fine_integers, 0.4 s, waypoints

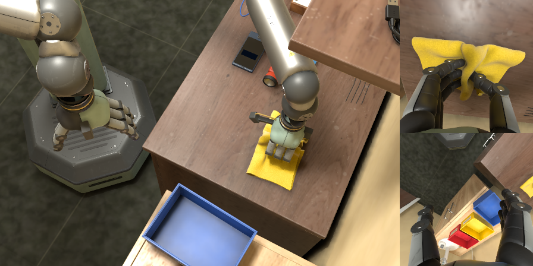R 551 104 1101, 0 0 -100, 0 100 0, 126, tips 0 -75 145, 23 74 147, 0 74 147, -23 74 147. L 586 526 831, 0 -2 -100, -78 62 -1, 9, tips 0 12 143, 23 -12 145, 0 -15 146, -23 -12 145. Camera 975 189 1927, -40 12 -91, 30 96 0
55122,10393,110074,-4,-31386,49,12610,0,-7529,14510,2303,7362,14675,0,7362,14675,-2303,7362,14675,58633,52594,83134,13563,-28212,203,900,0,1154,14282,2303,-1163,14541,0,-1516,14624,-2303,-1185,14522

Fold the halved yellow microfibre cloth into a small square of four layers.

55034,10358,110135,-8,-31394,44,12610,0,-7528,14510,2303,7360,14675,0,7360,14675,-2303,7360,14675,56899,53957,88946,13556,-28204,191,0,0,528,14005,2303,-867,14439,0,-843,14407,-2303,-906,14422
